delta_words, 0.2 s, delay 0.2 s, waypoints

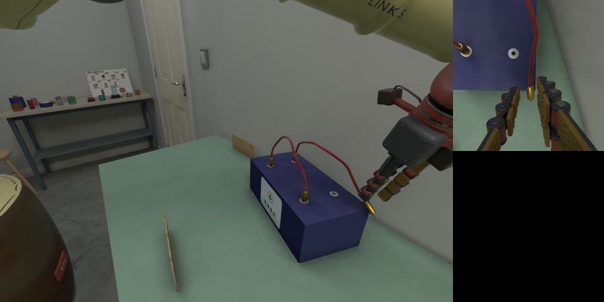R 282 261 345, -1 92 39, 94 -12 32, 24. Base. Camera 433, -2 43 90, 100 4 0

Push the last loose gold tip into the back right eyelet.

R right 2 down 10 away 5 tipnear 1 ccw 2 B501500500
